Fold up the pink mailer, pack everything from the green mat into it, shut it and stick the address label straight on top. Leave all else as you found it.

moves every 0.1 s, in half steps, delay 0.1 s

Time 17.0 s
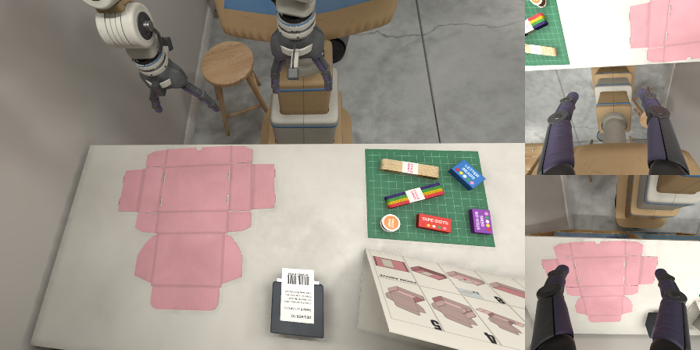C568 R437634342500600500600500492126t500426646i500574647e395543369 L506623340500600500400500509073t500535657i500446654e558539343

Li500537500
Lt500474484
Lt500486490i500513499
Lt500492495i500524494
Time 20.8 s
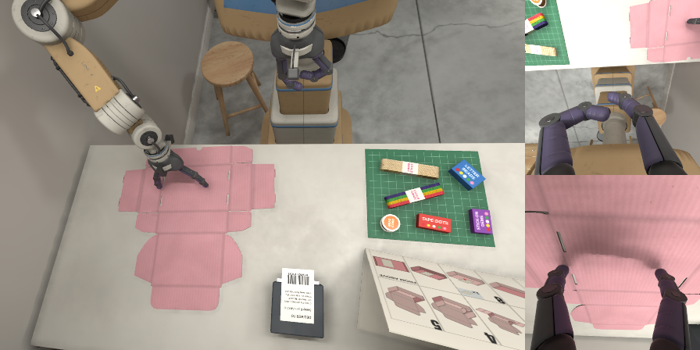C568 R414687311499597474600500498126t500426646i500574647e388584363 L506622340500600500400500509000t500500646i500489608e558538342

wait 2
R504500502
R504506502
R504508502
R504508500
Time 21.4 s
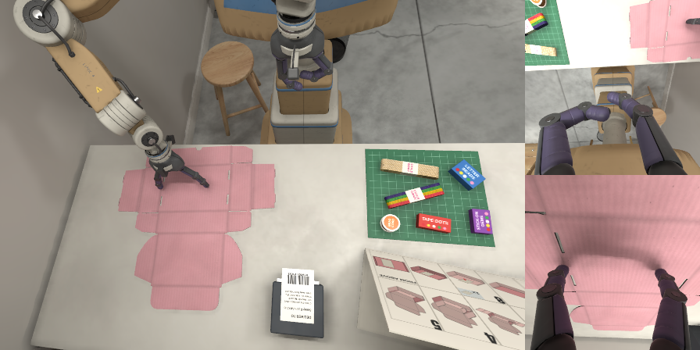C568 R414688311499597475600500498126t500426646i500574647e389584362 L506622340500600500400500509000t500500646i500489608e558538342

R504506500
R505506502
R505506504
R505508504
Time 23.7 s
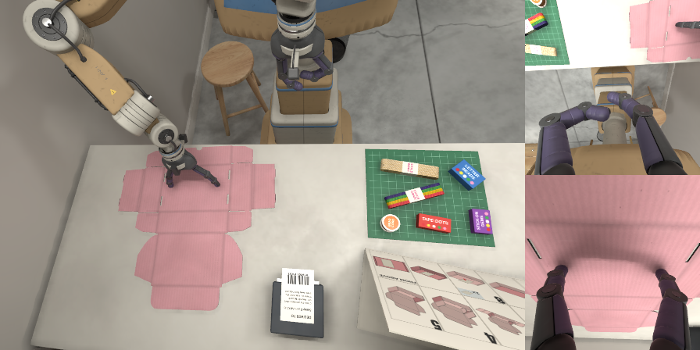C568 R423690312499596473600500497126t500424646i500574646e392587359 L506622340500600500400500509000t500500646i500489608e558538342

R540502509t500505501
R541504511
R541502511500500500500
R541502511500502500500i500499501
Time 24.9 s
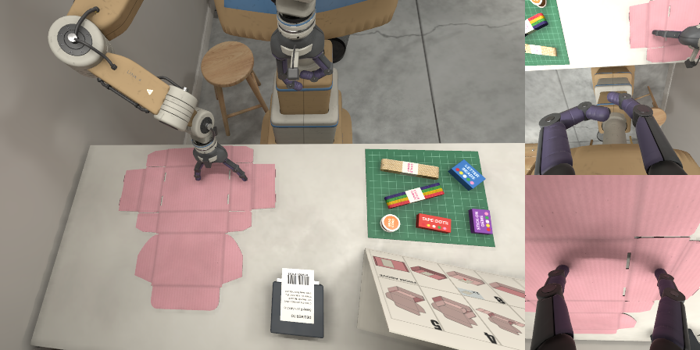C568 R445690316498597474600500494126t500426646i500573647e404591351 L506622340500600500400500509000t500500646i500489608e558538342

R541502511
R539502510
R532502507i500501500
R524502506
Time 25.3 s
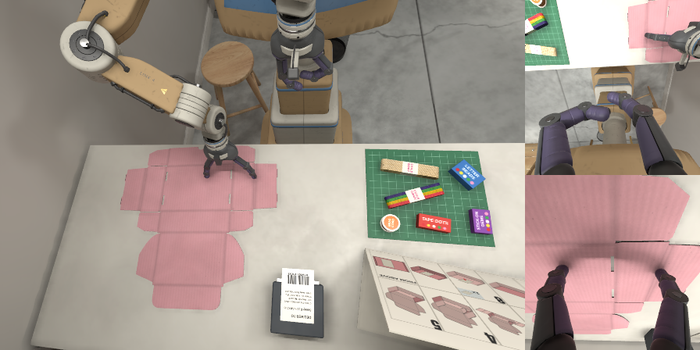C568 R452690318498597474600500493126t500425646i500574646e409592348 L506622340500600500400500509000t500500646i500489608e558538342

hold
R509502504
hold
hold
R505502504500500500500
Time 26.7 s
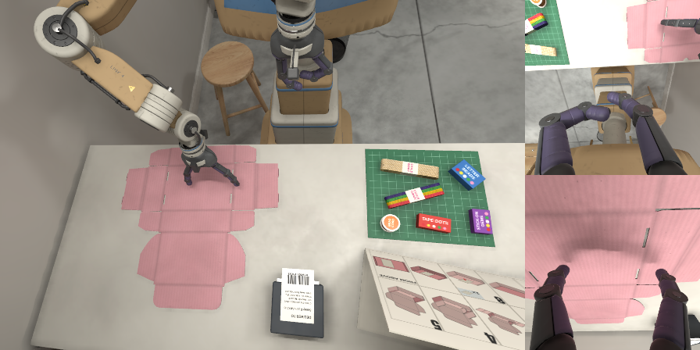C568 R437684309501596471600497492126t500426646i500574646e398587354 L506622340500600500400500509000t500500646i500489608e558538343

R429492454493500495500
R429494454493500495500
R428492455493500497500
R430492456493500497500
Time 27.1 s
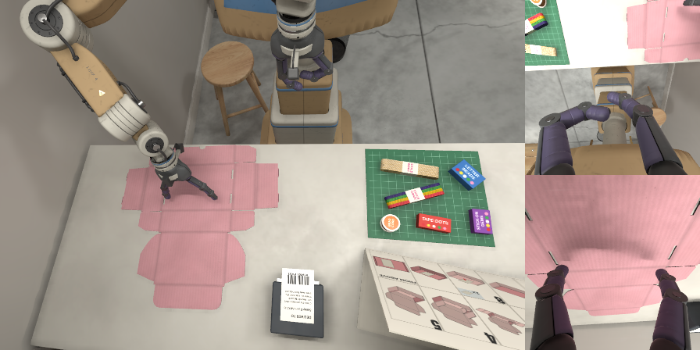C568 R421683299504595468599493492126t500425646i500574646e392586359 L506622340500600500400500509000t500500646i500489608e558538342

R430494456493502495500
R429500458493502495500
R431504463493500497500
R437508470
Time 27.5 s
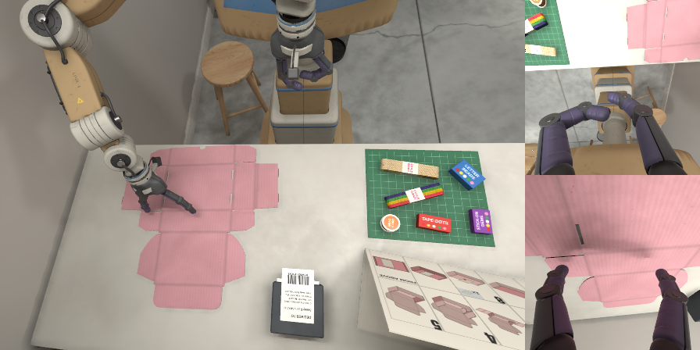C568 R406682290507593464599489492126t500425646i500574646e391587361 L506622340500600500400500509000t500500646i500489608e558538342

R449512476
R467510486
R485504494
hold
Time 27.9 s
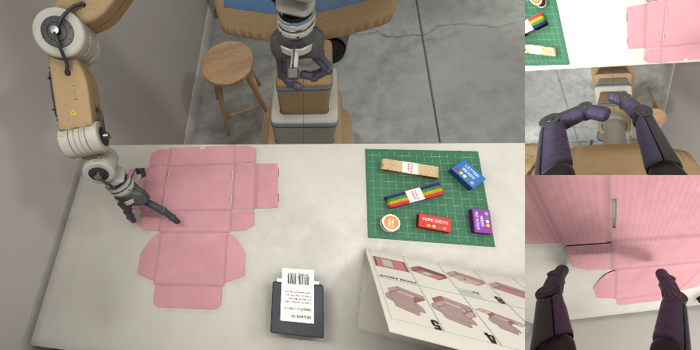C568 R395685284509592462599488493126t500425646i500574646e394591359 L506622340500600500400500509000t500500646i500489608e558538342

hold
hold
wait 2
R505496504
hold
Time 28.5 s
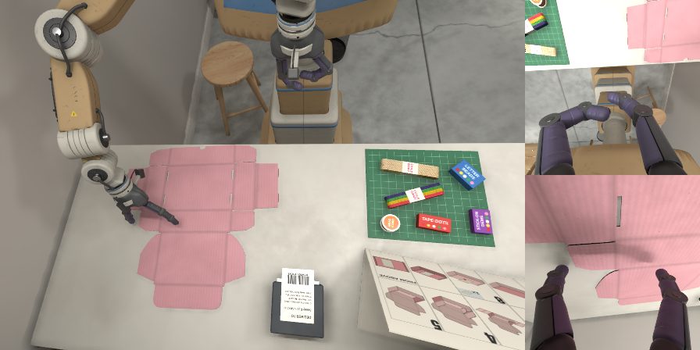C568 R395685284508592462599488493126t500425646i500574646e394591358 L506622340500600500400500509000t500500646i500489608e558538342

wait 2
R501496503
R501500503
R501502503
R504504502
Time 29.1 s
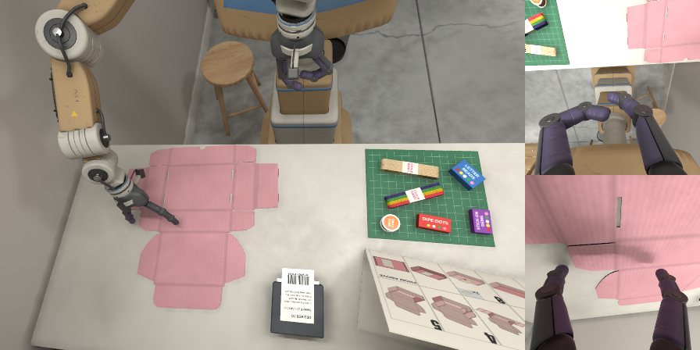C568 R395686284508592462599489493126t500425646i500574646e394591359 L506622340500600500400500509000t500500646i500489608e558538342

R505504502
R505504504
R503502503
R503504503
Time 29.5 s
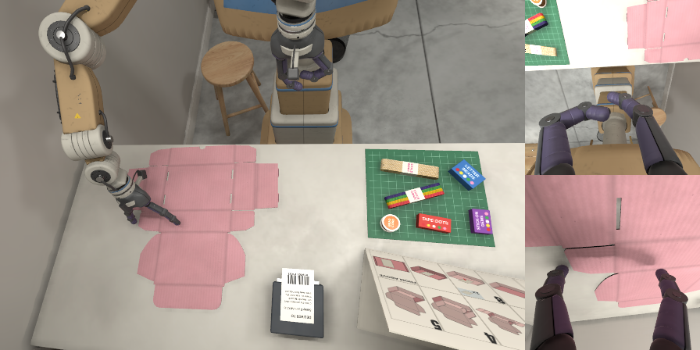C568 R395688284508592462599489493126t500425646i500574646e395593358 L506622340500600500400500509000t500500646i500489608e558538342

R503504503
R502504505
R503496503
Rt500501501
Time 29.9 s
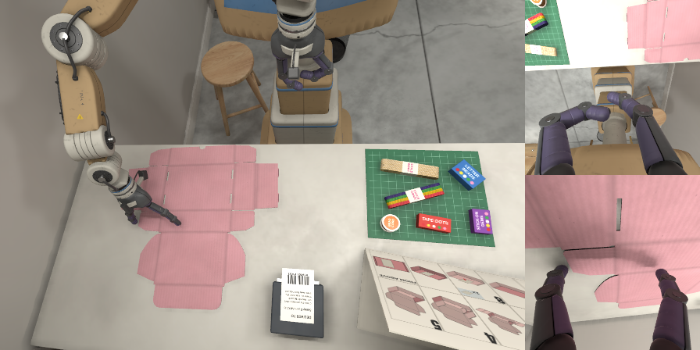C568 R395688284507592462599489493126t500425645i500574646e395593358 L506622340500600500400500509000t500500646i500489608e558538342

R501494503
hold
hold
hold
R505496504
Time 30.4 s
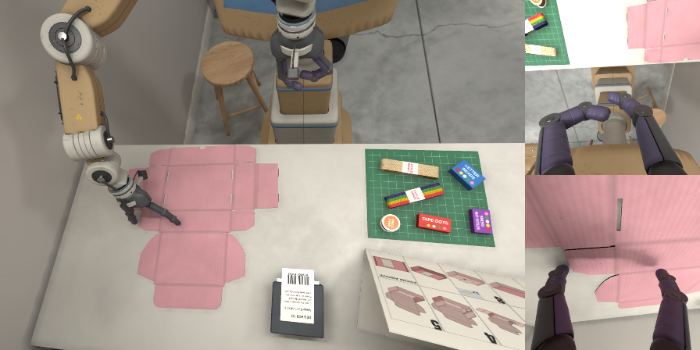C568 R395688284508592462599489493126t500425646i500574646e395593358 L506622340500600500400500509000t500500646i500489608e558538342

R510498502
R515498500
R518498499t500501500
R520496500t500502500
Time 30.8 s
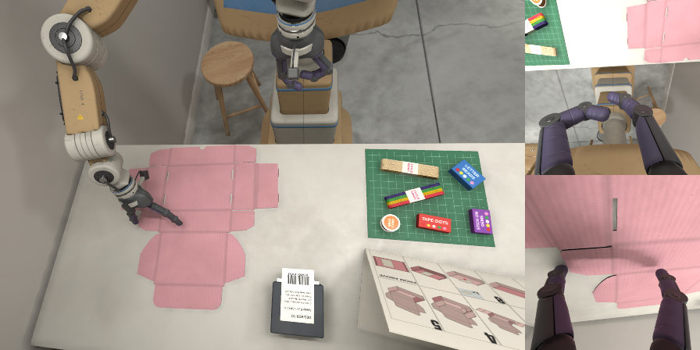C568 R396688284508592462599489493126t500424646i500574646e395593358 L506622340500600500400500509000t500500646i500489608e558538342

R518496504t500503500
R519496506
R524496510t500503501
R527496512
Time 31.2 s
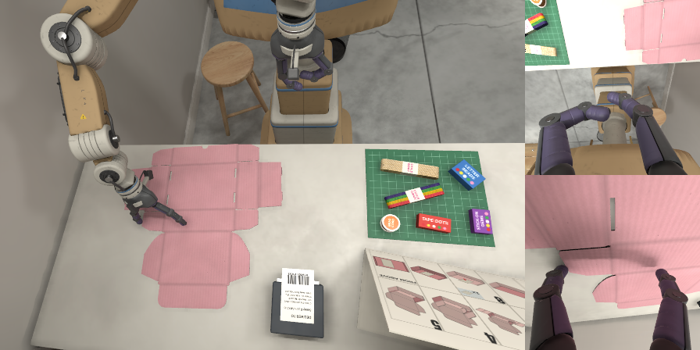C568 R400688284507592462599489493126t500425645i500574646e395593358 L506622340500600500400500509000t500500646i500489608e558538342

R529496513
R529498513
R530498511
R532498512t500501501
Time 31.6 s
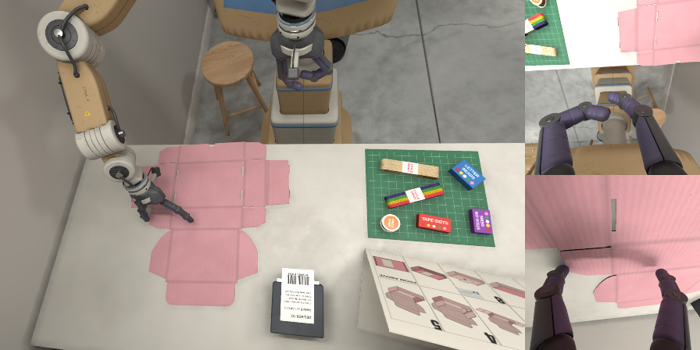C568 R405688286507592462599489493126t500426646i500574646e394592359 L506622340500600500400500509000t500500646i500489608e558538342

R532496512
R529496513
R527498512
R527498512
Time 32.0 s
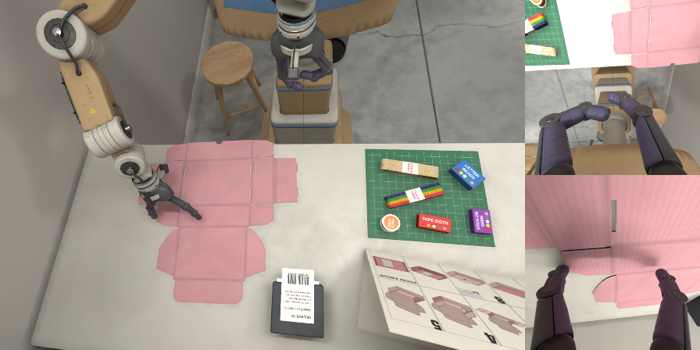C568 R411688288507592462599489493126t500426646i500574646e394592359 L506622340500600500400500509000t500500646i500489608e558538342

R530498511501500498500
R532498512
R532498512
R530496511
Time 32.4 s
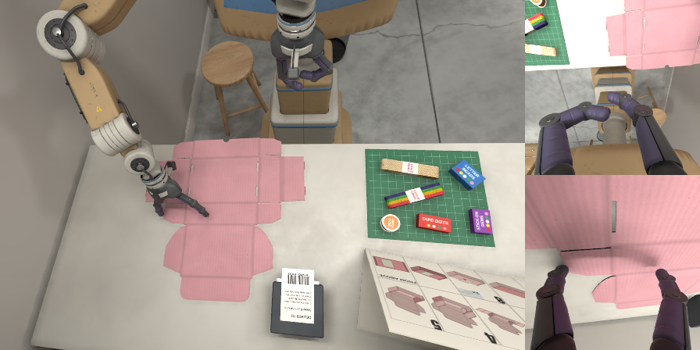C568 R417688290507592462599489493126t500425646i500574646e394592359 L506622340500600500400500509000t500500646i500489608e558538342

R530496511
R528498510
R522498510
R516498507
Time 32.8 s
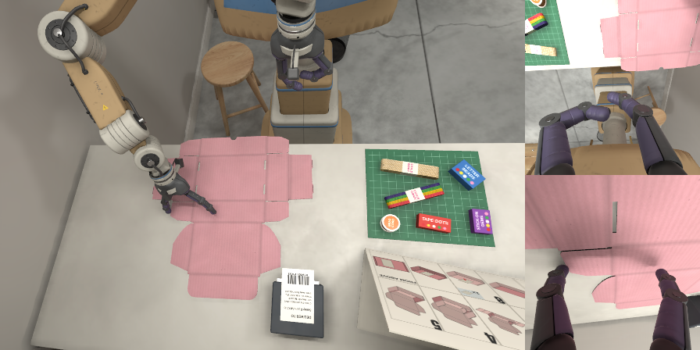C568 R422688291508592462599489493126t500425646i500574646e394593359 L506622340500600500400500509000t500500646i500489608e558538342

hold
hold
hold
R503496503
R507496505
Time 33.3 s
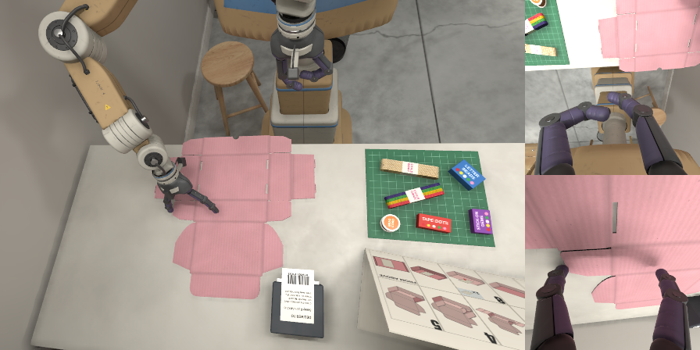C568 R423688292508592462599489493126t500425646i500574646e395593358 L506622340500600500400500509000t500500646i500489608e558538342

R512498507t500502501
R518498508t500502501
R524498510
R524496510
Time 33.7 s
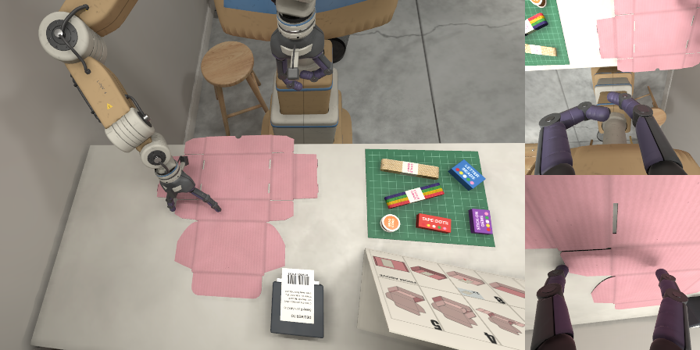C568 R426688293508592462599489493126t500425646i500574646e395593358 L506622340500600500400500509000t500500646i500489608e558538342

R523498512
R521498511
R523498512
R521498511t500502500
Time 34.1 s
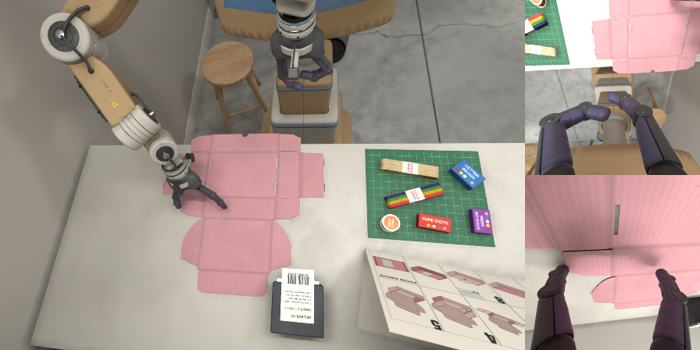C568 R430688295508592462599489493126t500426646i500574646e395593358 L506622340500600500400500509000t500500646i500489608e558538342

R521498511
R518498510
R513498506
hold
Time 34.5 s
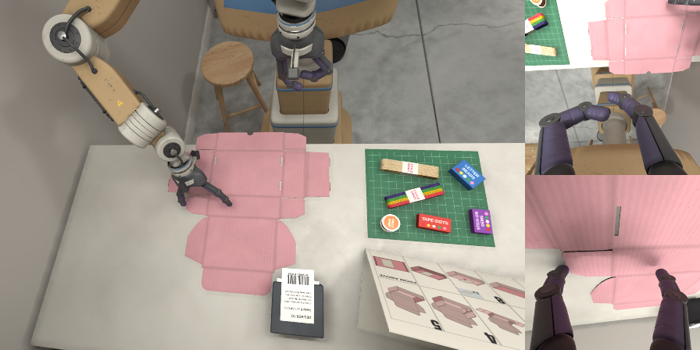C568 R433688296508592462599489493126t500426646i500574646e396594358 L506622340500600500400500509000t500500646i500489608e558538342

hold
Rt500502501
hold
R502492505
R502482510
R507474514t500501501
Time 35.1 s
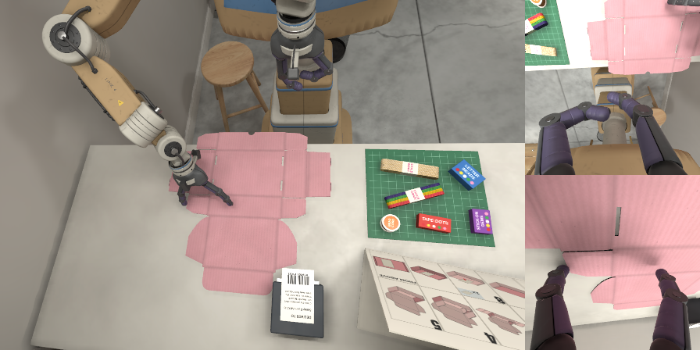C568 R434688297508592462599488493126t500427646i500574646e396594357 L506623340500600500400500509000t500500646i500489608e558538342

R516474522503500503500t500499500
R528480530507500505500
R540488537508500506500
R545494542508502506500
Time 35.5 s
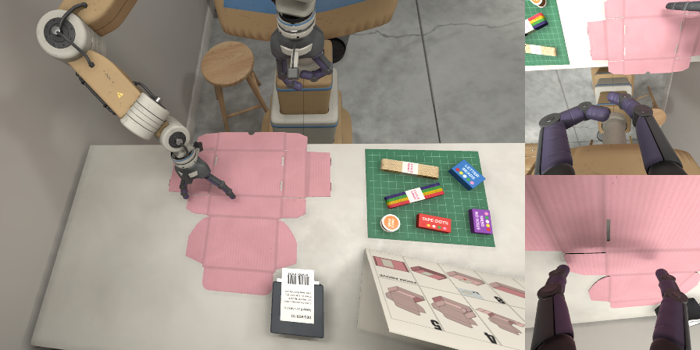C568 R437684302506593464599491492126t500426647i500574646e395591357 L506622340500600500400500509000t500500646i500489608e558538342

R548498545508500508500
R548500545508500508500
R551504544509500508500
R550506541509500508500
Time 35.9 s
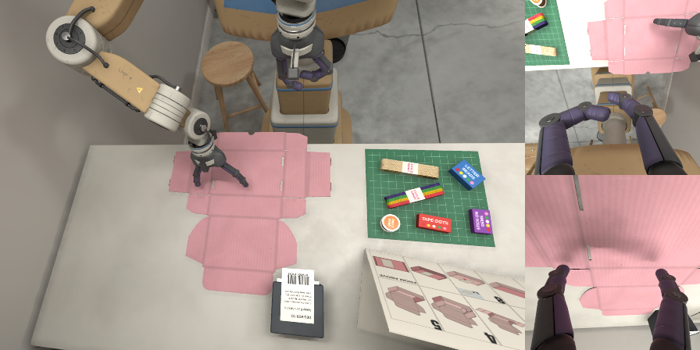C568 R447684310502595469600496492126t500426646i500574646e401592353 L506622340500600500400500509000t500500646i500489608e558538342

R546508540508500506500e547504472
R540510537505500504500
R532512531
R523512523502500501500
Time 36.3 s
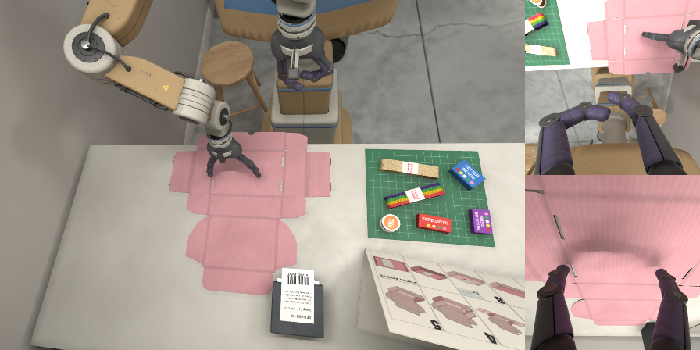C568 R455686318498596473600500492126t500426646i500574646e410594348 L506622340500600500400500509000t500500646i500489608e558539343

R512506512
R505500504
hold
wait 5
R501502503
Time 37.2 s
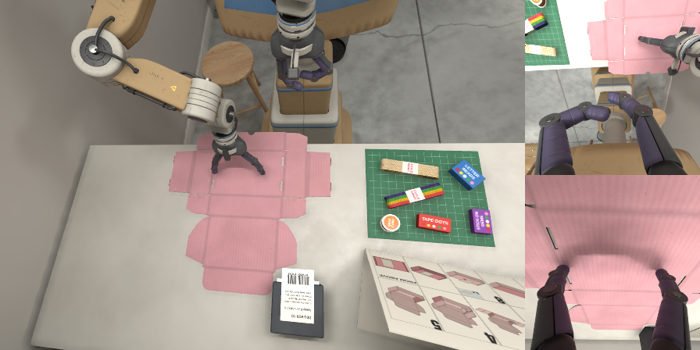C568 R457688320498597474600500492126t500426646i500574646e412595347 L506622340500600500400500509000t500500646i500489608e558539343

R502510505500498500500
R504516506
R502518505
R500518504
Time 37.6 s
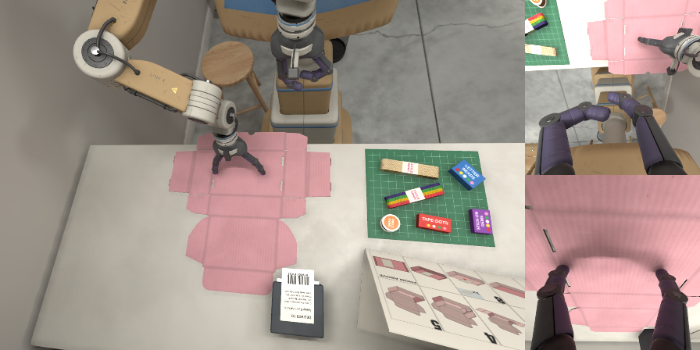C568 R458690320498597474600500492126t500425646i500574646e412597348 L506622340500600500400500509000t500500646i500489608e558539343

R498514504
R498510504i500499501
R498508504
Rt500503501
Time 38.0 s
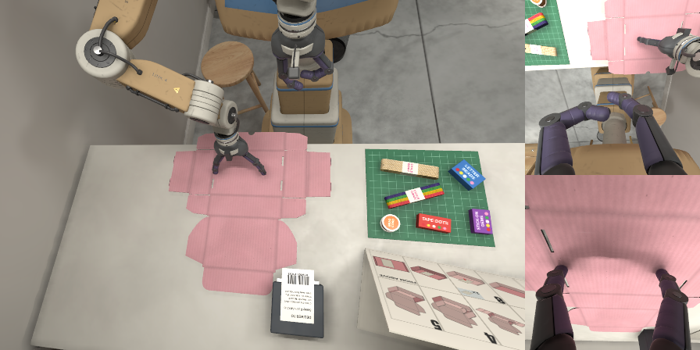C568 R458690320498597474600500492126t500424646i500575646e413597348 L506622340500600500400500509000t500500646i500489608e558539343

hold
Ri500498501
Rt500503501
R500506504
hold
Rt500504502
Ri500497501
Ri500497500
L502500501500496500500
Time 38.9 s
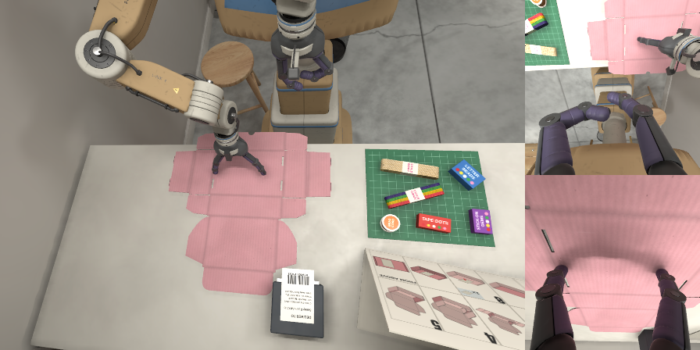C568 R458690320498597474600500492126t500424646i500575647e413597348 L506622340500600500400500509000t500500646i500489608e558539343

Rt500505502 L502502501500490500500e501498498
R498508504i500496501 L504508502500480500500
Ri500496502 L507514503500470500500e502500496
Rt500506502 L507520503500464500500
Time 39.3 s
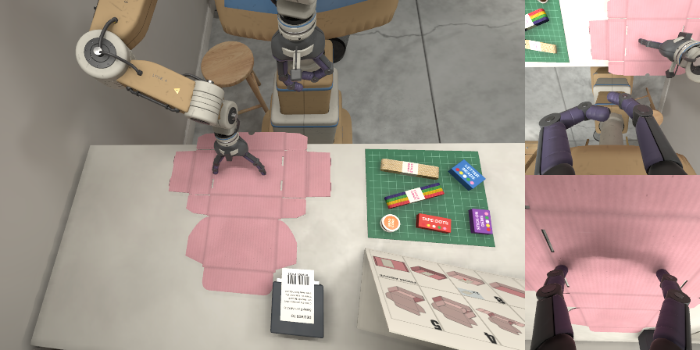C568 R458690320497597474600501492126t500424646i500575645e413597347 L506623340500600500400500501000t500500646i500489608e558539342

L505520502500462500500
Ri500495502 L507520503500462500500
L508518501497462501500
Rt500506502i500494503 L510518502500462500500
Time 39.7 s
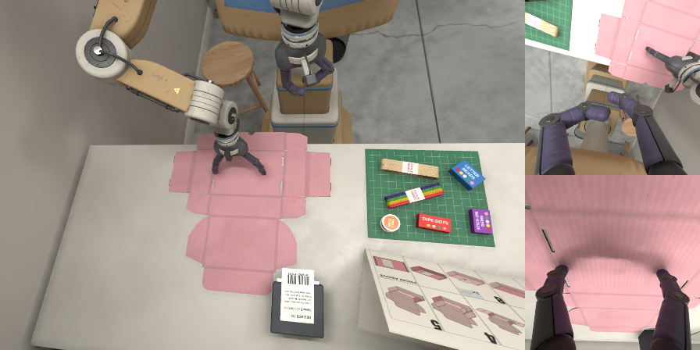C568 R458690320497597474600501492126t500425646i500576646e413597348 L507628341500600501403500476000t500500646i500489608e558541340

L507518503500462500500
L507518503500462500500e502506496
Ri500493503 L509520504498460499500
L510520502500462500500e504506495
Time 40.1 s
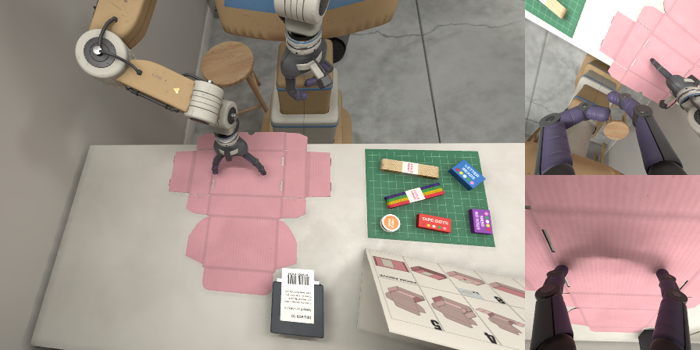C568 R458690320498597474600500492126t500425645i500575646e413597348 L509632341500600500413500451000t500500646i500489608e559544338

R500506504t500507503 L507518503500462500500
Ri500493503 L505516502500462500500
Ri500492503 L507518505500462500500
R500508504 L507518503499462502500
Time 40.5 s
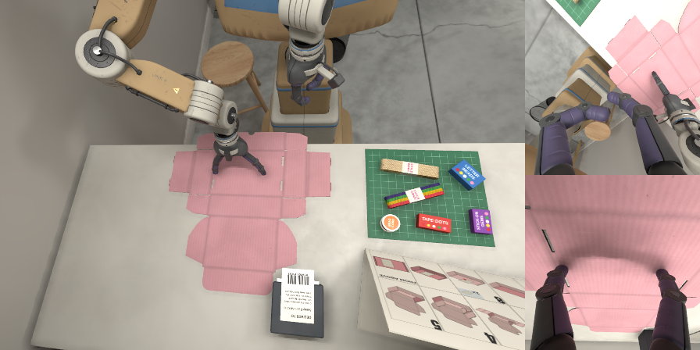C568 R458690320498597474600500492126t500425646i500575646e413597348 L510636341500600500430501429000t500500646i500489608e559546337

L507520503499462502500
L507518503500462500500
Rt500508503 L507518503502462501500
Ri500492502 L505518504503462503500
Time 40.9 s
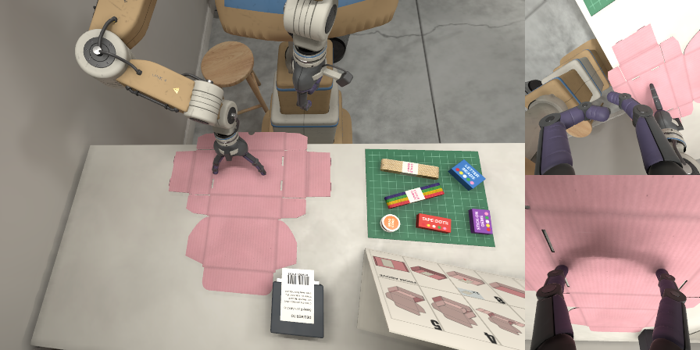C568 R458690320498597474600500492126t500425646i500575647e413597348 L511641342500600500451500413000t500500646i500489608e560550335

Ri500491502 L501520507503462503500
L500520509505464504500
L499518508504464506500
Rt500509503i500491503 L499518508506464507500
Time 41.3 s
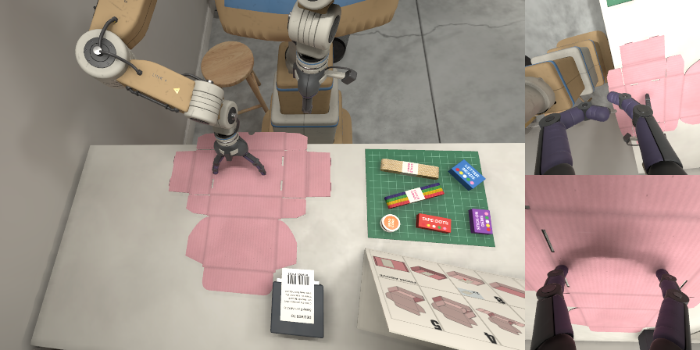C568 R458690320498597474600500492126t500424646i500575646e413597348 L511645343497600503477502403000t500500646i500489608e562555333

L500518509506464507500
Ri500491504 L503518508506464507500
L501518507504464506500
Rt500509503i500490504 L499520506504462506500
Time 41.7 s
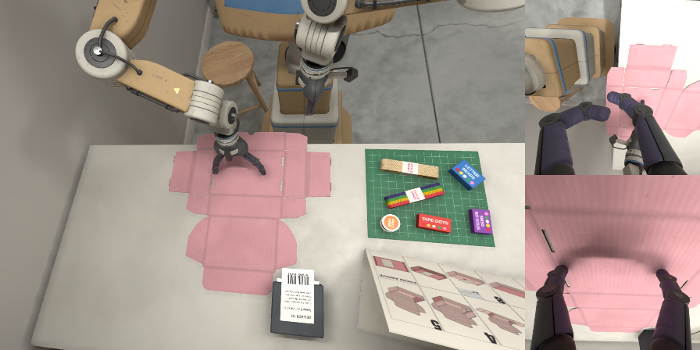C568 R458690320497597474600501492126t500425646i500575646e413597348 L511649344491599505502505400000t500500646i500489608e566561330

Rt500509503 L498520510506462507500
L500520511506462507500
L500518509506462507500
Rt500510503 L500518509504464506500e513520495
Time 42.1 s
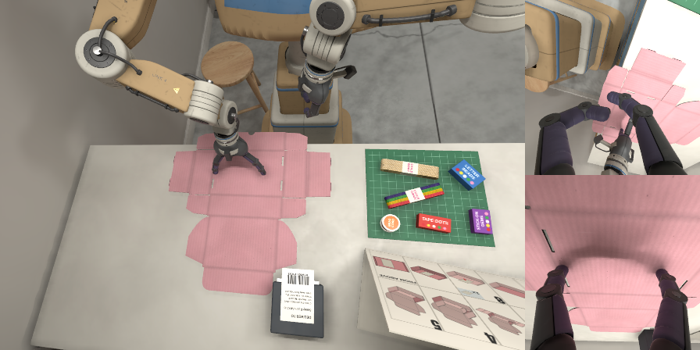C568 R458690320498597474600500492126t500425646i500575646e413597348 L510654346485599506529510405000t500500646i500489608e569567328

Ri500489504 L500518511506462507500
L500518509506462507500
L500520509506462507500
L501520507505464504500
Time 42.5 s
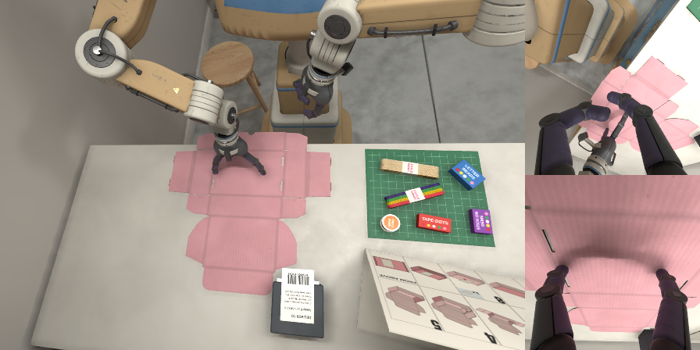C568 R458690320498597474600500492126t500425646i500575646e413597348 L510658347480598505552515416000t500500646i500489608e571572327

L501518507505464504500
L498518510506464507500
L493520512505462509500
Rt500510504i500488504 L488524512503462508500
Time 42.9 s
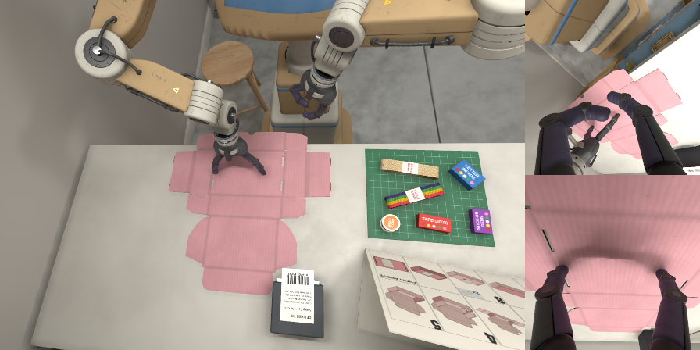C568 R458690320498597474600500492126t500425646i500575646e413597348 L509662348475597503572520433000t500500646i500489608e573577327

L485524513503464508500
Rt500511504 L484522513503464508500
L482520512502464510500
L480522511502462510500
